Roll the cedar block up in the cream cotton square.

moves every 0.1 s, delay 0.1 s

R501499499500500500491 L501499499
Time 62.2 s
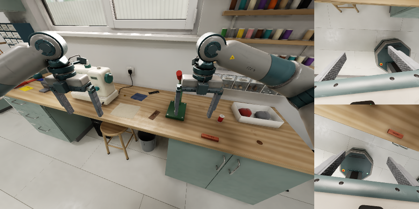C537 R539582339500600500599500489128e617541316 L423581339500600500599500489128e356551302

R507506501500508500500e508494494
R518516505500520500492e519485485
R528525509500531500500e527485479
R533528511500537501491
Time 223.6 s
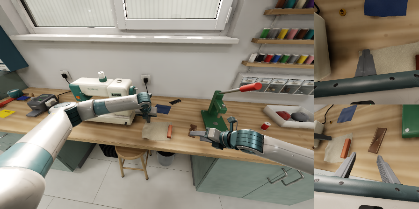C537 R556632348462570560584554492064e656586266 L484644390504593537599500490000e402580335

L499471477498500496510
L505467460494500492516
L507468446492500488500e478491491
L505472442492501487500e472494487
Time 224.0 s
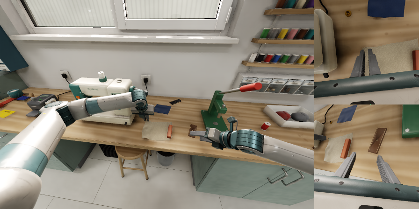C537 R556632348462570560584554492064e656586266 L483636384508593536599496490024e397577333

L503482457494501490500
L501492476
L501498492
hold
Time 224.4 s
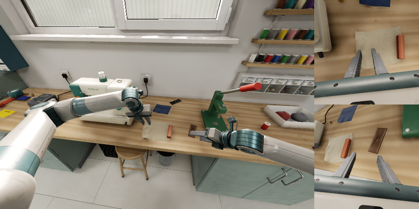C537 R557632349462570560584553492064e656586266 L484629370519593530598483490030e390576330

hold
R492499504496499497500 L496496493499500498505
R484500509492497494503 L491493487499499495504
R474500516488494490500 L485490480499499492500
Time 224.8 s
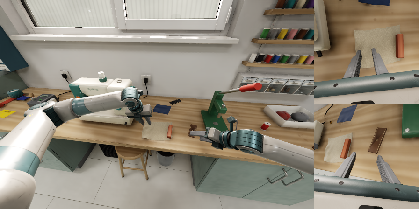C537 R556632349462571560584553491064e655586267 L484628369520594529598482490035e389576329

R467500520484491488494 L480488475499498490500
R462498523482490486500 L478486470499498488503
R460498524480489485500 L476486467498498488506
R460497524480490484500 L476485465498499487500
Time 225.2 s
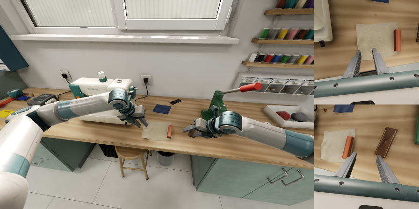C537 R546632356467584543591540491061e644584288 L479625361529591529596472492037e377576321

R462498523480491485497 L476484465498499487500
R463502519480499485507 L477484467499499488500
R465507514481507485500 L478485469498499489504
R469509509484511485500 L482487473498499490500
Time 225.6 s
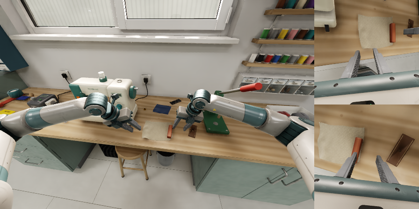C537 R533632364481596518598521493058e621576312 L471620349542586528590458494040e362575306

R475508506487511487500 L485489477498499492500
R483505504491508491500 L491491483499499494500
R490503502495506495503 L495493488500500496500
R496501500498503498500
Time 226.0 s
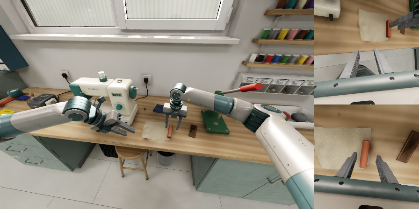C537 R524635367498600502598503479058e600573324 L465616341550582527586449496044e353572293

R499500499500501499495 L499498497500500499500
hold
hold
hold
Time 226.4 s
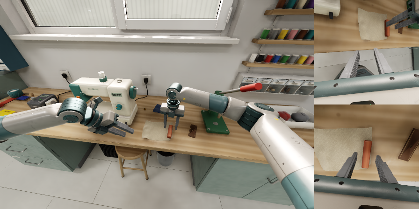C537 R522636367500600500597500477056e596573325 L464615340552581528585447496044e351571291

hold
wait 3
R502499499 L502499499
R503499499
hold
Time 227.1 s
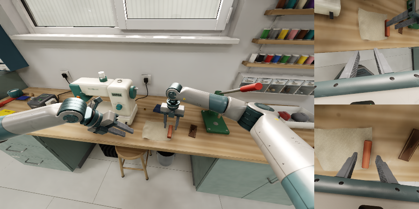C537 R522636367500600500597500477056e597573325 L464615340552581527585447496044e351571291

hold
hold
R499508499500498500500
R498516500500497500500
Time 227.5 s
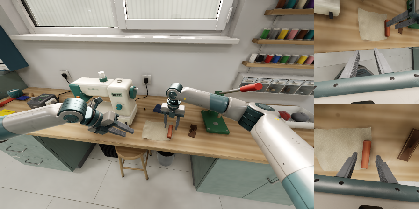C537 R523636367500600500597500477056e597573325 L464615340552581527585447496044e351571291

R498521500500497500500
R500519499
R500513499
R501508499
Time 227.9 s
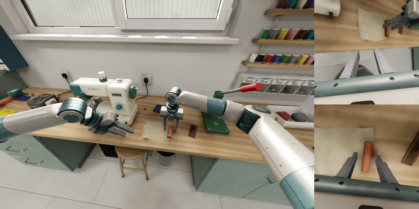C537 R522643367500600500598500480056e596576325 L464615340552581527585447496044e351571291

hold
hold
hold
R500499499500500500460
R500499499500500500460
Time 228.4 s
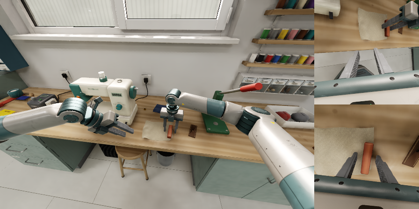C537 R522644367500600500598500480056e596578325 L464615340552581527585447496044e351571291

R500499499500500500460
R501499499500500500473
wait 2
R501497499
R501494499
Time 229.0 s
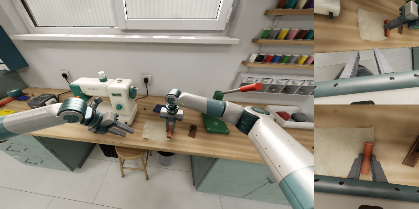C537 R522644367500600500598500480025e596578325 L464615340552581527585447496044e351571291

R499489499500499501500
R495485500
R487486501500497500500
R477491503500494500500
